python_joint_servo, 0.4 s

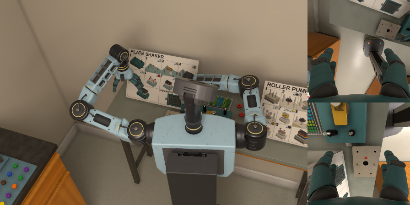R joints 88 5 -98 83 -92 81 94, 436 62 112, 1 0 -100, -96 26 -1, 112, tips 18 -66 131, 19 66 131, -19 66 131, -19 -66 132. L joints 110 77 -79 113 -73 116 -50, 379 347 344, 0 0 -100, 0 -100 0, 112, tips 19 66 131, 19 -66 131, -19 -66 131, -19 66 131. Torso joints 780. Base. Camera -830 -96 1638, 64 17 -75, 12 -98 -12
right.servo_j([1.535, 0.081, -1.714, 1.450, -1.600, 1.415, 1.642])
right.gripper.move(0.112)
right.move_thumb(0.018, -0.066, 0.131)
right.move_index(0.019, 0.066, 0.131)
right.move_middle(-0.019, 0.066, 0.131)
right.move_ring(-0.019, -0.066, 0.132)
left.servo_j([1.918, 1.349, -1.385, 1.969, -1.275, 2.016, -0.877])
left.gripper.move(0.112)
left.move_thumb(0.019, 0.066, 0.131)
left.move_index(0.019, -0.066, 0.131)
left.move_middle(-0.019, -0.066, 0.131)
left.move_ring(-0.019, 0.066, 0.131)
torso.move(0.780)
base.move(0.000, 0.000, 0.000)

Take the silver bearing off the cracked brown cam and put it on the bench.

right.servo_j([1.575, 0.393, -1.707, 1.673, -1.581, 1.439, 1.555])
right.move_thumb(0.018, -0.067, 0.131)
right.move_middle(-0.019, 0.065, 0.131)
left.servo_j([1.918, 1.352, -1.386, 1.968, -1.277, 2.017, -0.880])
